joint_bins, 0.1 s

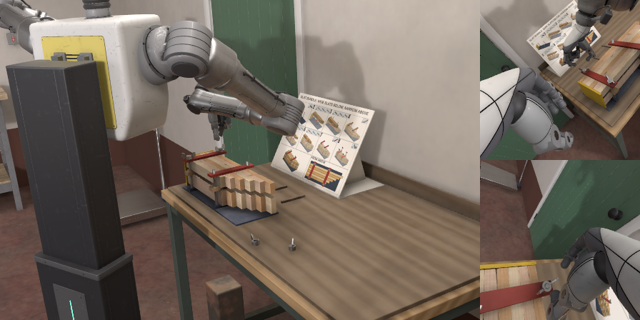R joints 51 21 -69 104 21 -79 65, 600 76 185, 0 0 -100, 93 37 0, 24, tips 15 22 122, 17 79 123, 7 47 80, -11 43 72. L joints 86 95 -102 127 104 -28 -10, 521 340 314, -7 -7 -99, -66 75 0, 40, tips 14 -23 135, 24 -79 136, 6 -79 135, -11 -79 132. Torso joints 888. Base. Camera -938 -1058 716, 78 54 -31, 54 -84 -8

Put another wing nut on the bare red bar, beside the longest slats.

129 129 130 131 130 125 128 61 128 128 128 128 128 128 128 128 128 128 128 128 128 128 128 128 128 128 128 99 128 128 128 128 128 128 128 128 128 128 128 128 128 128 128 128
